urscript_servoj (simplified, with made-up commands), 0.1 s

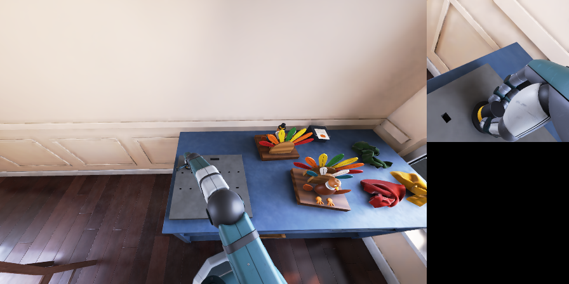R joints -95 73 55 14 10, -23 750 56, -10 1 -99, 5 100 0, 21, tips 16 28 124, 21 64 125, 4 64 125. Torso joints 667. Base. Head 70 50. Camera -34 246 855, 22 60 -77, 94 -34 0
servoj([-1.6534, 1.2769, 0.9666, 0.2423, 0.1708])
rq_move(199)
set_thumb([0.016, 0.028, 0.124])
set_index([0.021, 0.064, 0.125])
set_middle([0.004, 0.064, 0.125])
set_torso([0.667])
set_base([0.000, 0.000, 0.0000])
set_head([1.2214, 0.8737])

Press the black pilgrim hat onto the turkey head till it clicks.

servoj([-1.6254, 1.1820, 1.0957, 0.2076, 0.1697])
rq_move(240)
set_thumb([0.017, 0.042, 0.120])
set_index([0.021, 0.054, 0.122])
set_middle([0.004, 0.059, 0.123])
set_base([0.000, 0.000, 0.0004])
